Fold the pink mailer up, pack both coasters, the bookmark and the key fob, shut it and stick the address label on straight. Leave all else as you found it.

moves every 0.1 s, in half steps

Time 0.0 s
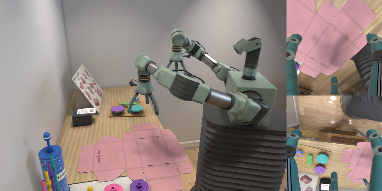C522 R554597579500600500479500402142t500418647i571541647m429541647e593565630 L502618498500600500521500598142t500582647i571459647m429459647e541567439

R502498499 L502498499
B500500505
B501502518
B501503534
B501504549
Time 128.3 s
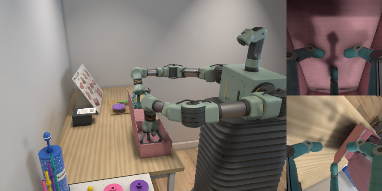C522 R497647563511578438514437423055t500464636i531518636m469518637e558604620 L509667490500600500423500436044t500530633i526485632m474485632e551595434

Li505497503
Lm496498503
hold
R502496499
hold
R504496499
Lm496498503
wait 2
R502524484496500499500t500504497i496497496m505497495 Lt500499500
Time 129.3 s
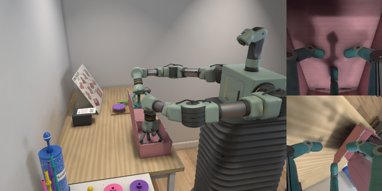C522 R497646563511578439514438423055t500464636i531518636m469518637e558604620 L509667491500600500423500436044t500530633i526485632m474485633e551595434

R504550468494500498500t500505496m505497496
R509556442490500497500i496498497
R513538421488500497500i498499499m502499499 Lm497498503
R515508405482500497500 Li504497504
R519486399478500496500t500499502i498499499m503498499
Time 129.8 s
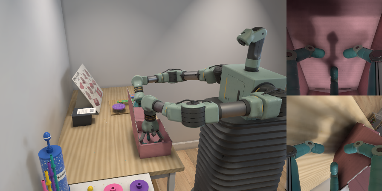C522 R499655548513572432512430429045t500469633i526515633m474515633e557612617 L509667491500600500423500436043t500529633i526485633m474485633e551595434

R519480397478500496500t500503500i492496496m508496496 Lt500501500
R520482396478500496500t500508498i487493494m512493494
R520478396480500497500t500509496i488494494m511494494
R519468399484500498500t500498500i507504503m493504503
R516466411502500501500i513508506m488507506
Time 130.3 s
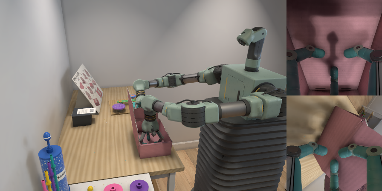C522 R503649525515561422510421440030t500474631i519511629m481511629e554618610 L509667491500600500423500436044t500530633i526485633m474485633e551595434

R514474423522500504500i515509507m486508507
R511488443543500509500i510506504m490506504 Li504496503
R511504459557500511500i508506504m492506504
R510514472565500511500 Lm497498502
R507518483570500510500i503502502
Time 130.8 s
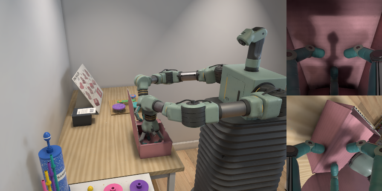C522 R504648517509585448515447416051t500469633i530518633m470518633e545609601 L510667490500600500423500436044t500530633i526485633m474485633e551595434

R506528487572500511500t500502500i495496499m505497499 Li503496503
R505544489572500511500t500502499i493495498m507496498
R504562493566500509500
R502578499558500507500
R499588510540500505500i497500504 Lm500499503
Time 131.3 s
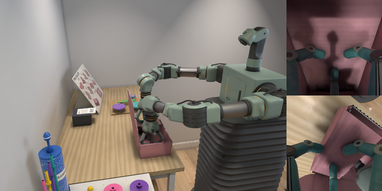C522 R504650517500599490517490402044t500466632i527511625m474511626e536594585 L510668490500600501424500436043t500529632i524485632m473485632e551595434

R495596517
R496500499500500500500 L496502499500500500500
Rt500508498i494502507m503502506 Lt500501502i508496505m494495504
R499492498496500499500 L495500503i510497506m491494505
Rt500509496i496500502m503500501 Lt500502502m489494504
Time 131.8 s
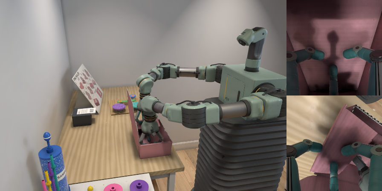C522 R503651517500600491517491402040t500465634i522512628m478512628e536593584 L509668489500600501423500436039t500529632i524483632m480487632e551595434

Rt500510496i497499501m503499501 Lt500502502i509499505m488494504
R505502495i497499501 Li510499505m488495503
Rt500511495i497499501m503499500 Li510500505m488495503
Rt500512494i497499500m503499500 Lt500502501m488495502
Rt500511495i499500502m501500501 L503502497
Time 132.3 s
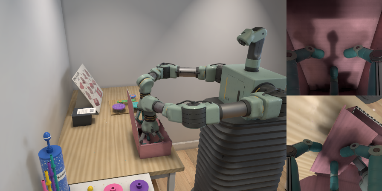C522 R503651517500600491517491402036t500465635i518511627m482511628e536592584 L509667489499600501423500436044t500530633i525484633m474485633e551595433

Rt500509496i502501503m498501502 L503496490498498499500i509500504
Rt500507497i504502504m496502504 L506492479496496499500
Rt500506497i505503504m495503504 L511490466
R507512498501500498500i506502504m494502504 L512494462498498499500t500499499m497499500
R509526496495498497500t500504498 L513500466i503500501m500501500
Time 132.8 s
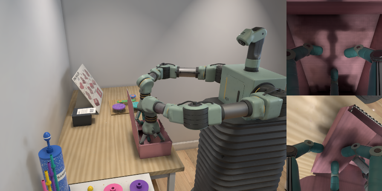C522 R503651516500600491517491402037t500468633i520513629m480513629e536593584 L510666485500600500424500434054t500531634i532484636m467481635e552593429

R512540495501496498500 L510508478i501500500m502501499
R509550498513496499500t500502499i502500501m498500501 L506518487i499501500m505503499
R505552505520498501500t500504499i499499500m501499500 L502520492i499501500m506503498
R498550516t500505498i497498499m503498499 Lt500500501i498501501m506503499
R494544521t500505498 Li498501501m506502499
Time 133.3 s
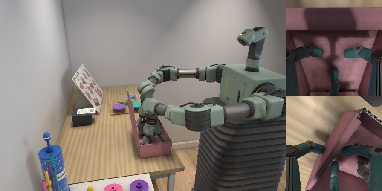C522 R504660517500600498519498402036t500472631i521513630m479513630e535596581 L511667482500600500424500435047t500529633i529484633m473485632e552594427

R493544519506500502500t500507498i495496499m505496499 L501516496i498501502
R496534514506500502500t500502500i499499501m501499501 Li498502502m503501500
R497522510t500496502i507502504m493502504 Lt500501500i497503501
Rt500494503i510502505m490502505 Li497503502
Ri511502504m490501504
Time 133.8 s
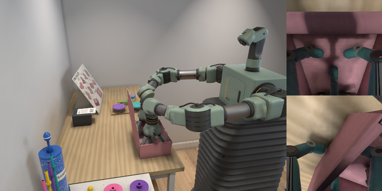C522 R504665518500600500519500402043t500471633i524517633m476517633e535599581 L512668482500600500424500435043t500529632i528484632m476486632e552594427

Ri508499502m492499502 Lt500501501i497503502m500500501
Lm499499501
Rt500503500i498496500m501496500 Li497503502
Ri496495499m503496499 Li498503503m499499502
Rt500505499m504496499 Lt500501502m498499502
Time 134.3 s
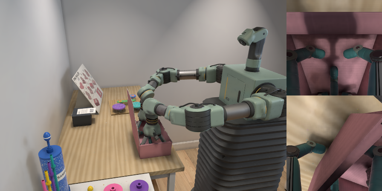C522 R504666519500600500519500402047t500472633i528518634m472518634e535599581 L512668482500600500424500434041t500529632i525486632m476486632e552594427

Rt500507500 Li499502503
Rt500507500i497496499 Lt500502502
Rt500505500i501499500m499499500 Lm497499502
Rt500500499i501498500m499498500 Li500501503
Rt500506495i491492495m509492495 Lm497498502
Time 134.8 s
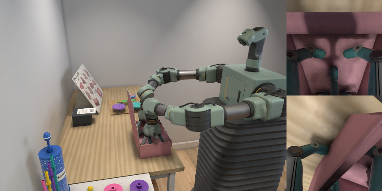C522 R504666519500600500519500402043t500478633i527519634m473518634e535599581 L512668482500600500424500435041t500529632i525486632m476486632e552594427

Rt500512492i481486489m519486489 Li501501503m496498503
Rt500517489i475483483m525483483
Ri481486486m519486486 Li501500503
Rt500517490i488489490m512489490 Lm495498503
Rt500516492i494494498m506494498 Li502499503
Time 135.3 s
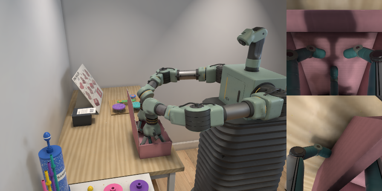C522 R503666520500600500519500402008t500485629i507508623m492508623e536600581 L511668482500600500425500434041t500529632i525486632m476486632e552594426

Rt500517491i494493498m507493497 Lm494497503
Rt500518489i492492495m508492494 Lt500503502
Ri492491493m509491492 Lm494497503
L501508498i502498503m494497503
L503480497499502502500i503498503
L505446495498504506500m494497503
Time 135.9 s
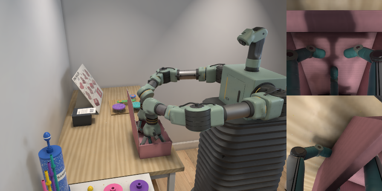C522 R503666520500600500519500402007t500487632i507508625m493508626e535599581 L511667481500600500424500435045t500531634i526486634m473484634e552594426

L512408495497506510500t500500501
L518384503496508514500t500498499i499500499m502501499
R506500502494500498500 L530390533490512516500i498501498m504502498
R505500503488500497500 L540404569483520518500
R504500507485500496500 L545422601472526519500
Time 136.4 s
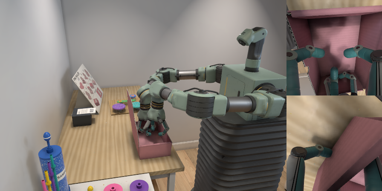C522 R503666519500600499519499402007t500487632i507508626m493508626e536600583 L514648484491599496421490440045t500530633i526485634m472484634e553578427

R502500509482500497500 L542438615465530522500t500500499i500500499
R502500509482500497500 L530468614464530519500
R502500509484500498500 L514496601467526516500
R501500504488500497500 L494522577478518511500
R502500501 L483532555
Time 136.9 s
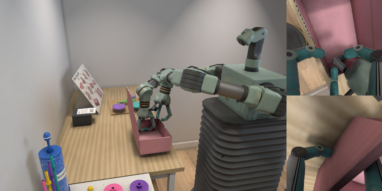C522 R503666521502599487519486403007t500487632i507509626m493509626e538603589 L520639507474593476413466463044t500530632i526485633m473485633e552567458

L483538531
R502502499 L493536512
R502504499 L501534502
L504532501
R502506499 L502534499
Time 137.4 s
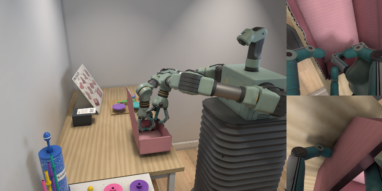C522 R503666521503599485519485403007t500488631i507509626m493509627e538603589 L517647513472593475413464466042t500530632i526485633m475487631e552572463

R502508499 L501542496
R502510499 L500546494
R502512499 L498548493m495493505
L498548491m491491508
L498544491i498497501m488489511
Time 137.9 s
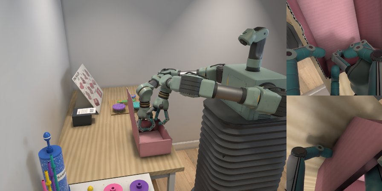C522 R503666521502599485519485403008t500488631i507510626m493510627e538604589 L518649514471593479413465465036t500530632i527487632m483493625e551575461

R502508499 L498526491m486487512
R502506499 L498506493i497496501m484485513
R502504499 L498484493m483484513
R502502499 L502466492m484484510
L517452474m487487506
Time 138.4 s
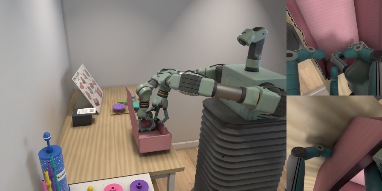C522 R503666521503599485519485403007t500488631i507509626m493509626e538604589 L517646513473593477413466465046t500530632i524484633m470481637e552572462

L533444447496498499500i501500500m493493502
R505502497506500502500 L536442406510490494500i502501499m504505496
R505500497512500503500 L531448378525482486500i502501500m509510494
R503502497516500502500 L522454355537478479500i501501500m509509494
R502502499518500503500 L519458346540484474500
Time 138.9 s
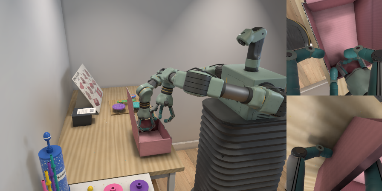C522 R503666521502600490519490402008t500488631i507510626m493509627e537602587 L523635494480597485414475455046t500530632i526485633m472483634e554565436

R502500499518500503500 L519466346536510474500
R502500501515500504500 L519472352526538480500
L518478362519562491500
L516480370515576498500
R501500502502500501500 L518482372514582504500
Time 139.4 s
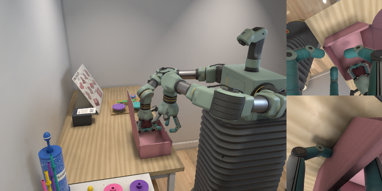C522 R503666521500600500519500402007t500488631i507509626m493509627e536599583 L527629462493599508402495479044t500530632i526485633m474484633e569568398

L517482374513582506500m500501500
L518486385512574507500
L516488403511562507500
L512492439507540506500
L507494473501520502500
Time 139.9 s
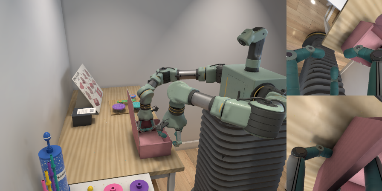C522 R503666521500600500519501402007t500488631i507509626m493509627e536599583 L530627438496598521405490529044t500530632i526485633m474485633e586571380

hold
hold
hold
R502496499t500512491i493493494m507493494
R503490495t500504497i498497498m502497498
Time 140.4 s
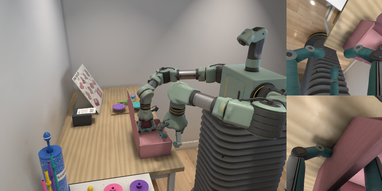C522 R503666521500600500519500402007t500488631i507509626m493509627e536599582 L531626438496598520406490532044t500530632i526485633m474485633e586570380

R504470493494500498500t500499500i501500500m499500500
R505444495488500497500t500498500i502501500m498501500
R505422497480500497500t500497500i503502500m497502500
R505412495476500496500t500496500i504502500m496502500
R506418487476500496500t500485501i515506503m485506503
